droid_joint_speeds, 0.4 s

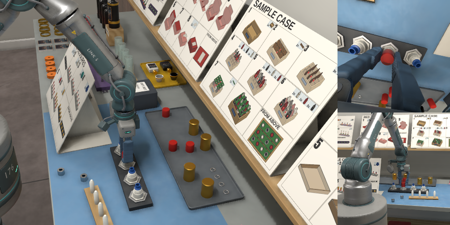R joints -3 37 109 0 35 -15, 549 29 57, -1 0 -100, -30 96 1, 29. Torso joints 167. Base. Camera 713 -993 881, -2 84 -54, 100 4 2

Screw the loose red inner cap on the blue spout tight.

[0.01, 0.05, -0.10, 0.00, 0.04, 2.09, 1.00, 0.000, 0.000, 0.000, 0.000]
